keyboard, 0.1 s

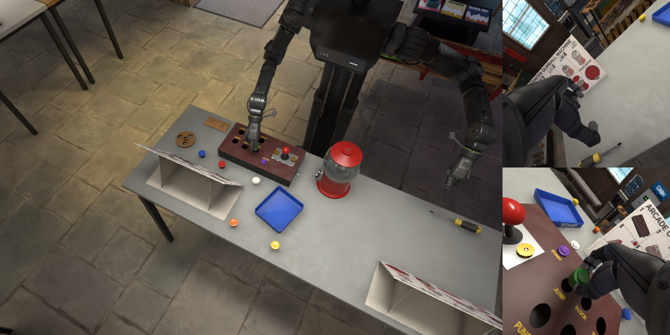R 20 1181 876, -1 100 -3, -23 -3 -97, 28, tips 13 18 104, 20 59 105, 5 59 105, -8 36 47, -18 35 43. L 725 1019 592, 0 100 0, 48 0 88, 33, tips 13 -8 92, 13 -70 93, 5 -37 62, -8 -34 55, -18 -33 50. Base. Camera 2090, 0 84 54, 100 0 0

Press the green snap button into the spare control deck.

R> f2 x14
